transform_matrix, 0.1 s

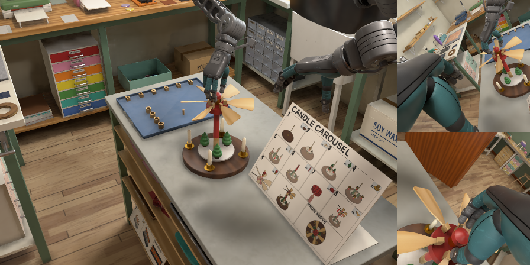R 410 -45 272, 0 -1 -100, 88 48 0, 43, tips 15 18 124, 24 75 126, 6 76 126, -10 40 66. L 400 344 460, 7 -16 -98, -40 90 -18, 96, tips 15 12 123, 21 -106 124, 4 -106 125, -13 -107 122. Base. Camera 1013 968 956, -38 -72 -58, -88 47 -1
right matrix: -0.484 0.875 0.003 0.410 0.875 0.484 -0.009 -0.045 -0.009 -0.002 -1.000 0.272; gripper: 0.043; thumb: 0.015 0.018 0.124; index: 0.024 0.075 0.126; middle: 0.006 0.076 0.126; ring: -0.010 0.040 0.066
left matrix: -0.915 -0.398 0.073 0.400 -0.404 0.900 -0.161 0.344 -0.002 -0.177 -0.984 0.460; gripper: 0.096; thumb: 0.015 0.012 0.123; index: 0.021 -0.106 0.124; middle: 0.004 -0.106 0.125; ring: -0.013 -0.107 0.122
base: 0.000 0.000 0.000

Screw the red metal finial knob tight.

right matrix: -0.798 0.603 -0.003 0.411 0.603 0.798 -0.006 -0.045 -0.001 -0.006 -1.000 0.273; index: 0.024 0.076 0.126
left matrix: -0.915 -0.398 0.074 0.400 -0.404 0.901 -0.160 0.344 -0.003 -0.176 -0.984 0.461
